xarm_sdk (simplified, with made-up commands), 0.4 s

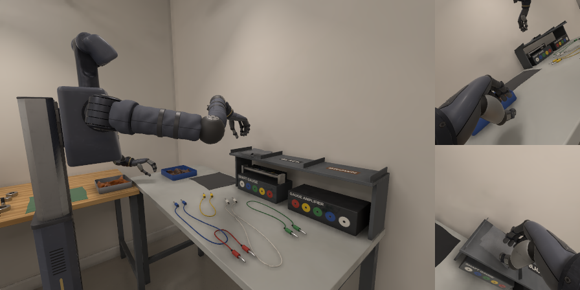R 691 -158 320, 26 1 -97, 97 1 26, 22, tips 15 28 124, 21 65 125, 4 66 125, -12 66 122, -28 68 109. L 366 319 73, 48 -40 -78, -72 33 -61, 25, tips 15 -27 125, 21 -67 126, 4 -67 126, -13 -67 122, -28 -70 109. Base. Camera -33 -955 432, 58 80 -15, 81 -59 -2
right.set_servo_cartesian([690.7, -157.5, 320.2, 165.2, -0.1, 90.8])
right.set_gripper_position(197)
right.move_thumb(15.1, 28.3, 124.4)
right.move_index(21.0, 65.4, 125.4)
right.move_middle(4.3, 65.7, 125.4)
right.move_ring(-12.4, 65.6, 121.6)
right.move_little(-28.0, 67.7, 109.3)
left.set_servo_cartesian([365.8, 319.0, 72.5, -141.7, -7.6, -120.4])
left.set_gripper_position(224)
left.move_thumb(15.0, -26.5, 124.8)
left.move_index(21.2, -67.1, 125.8)
left.move_middle(3.6, -66.6, 125.8)
left.move_ring(-12.5, -67.1, 121.8)
left.move_little(-27.5, -69.5, 109.4)
base.move(0.0, 0.0, 0.0)

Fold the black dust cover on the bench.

right.set_servo_cartesian([672.8, -137.5, 317.5, 166.2, 0.1, 90.8])
right.set_gripper_position(407)
right.move_thumb(15.1, 16.3, 124.4)
right.move_index(21.0, 77.4, 125.4)
right.move_middle(4.3, 77.7, 125.4)
right.move_ring(-12.4, 77.7, 121.6)
right.move_little(-27.0, 79.7, 109.3)
left.set_servo_cartesian([376.3, 319.1, 80.2, -145.3, -7.4, -119.4])
left.set_gripper_position(403)
left.move_thumb(14.9, -16.5, 124.8)
left.move_index(21.2, -77.1, 125.8)
left.move_middle(3.6, -77.6, 125.8)
left.move_ring(-12.6, -78.1, 121.8)
left.move_little(-27.6, -79.5, 109.4)
base.move(0.2, 0.0, 0.0)
